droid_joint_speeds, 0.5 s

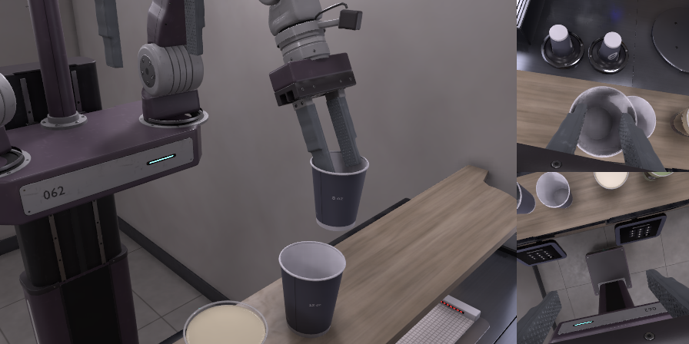R joints -32 12 65 0 102 32, 344 -13 373, 0 0 -100, 0 -100 0, 110. L joints -5 15 103 0 34 0, 526 150 226, 47 -4 -88, -8 -100 0, 43. Torso joints 930. Camera 891 -345 487, -66 62 -42, 68 73 0

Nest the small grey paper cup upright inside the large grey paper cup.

[0.00, 0.00, 0.00, 0.00, 0.00, 0.00, 0.00, -0.25, 0.21, -0.22, 0.00, 0.01, 0.01, 0.59, 0.000]
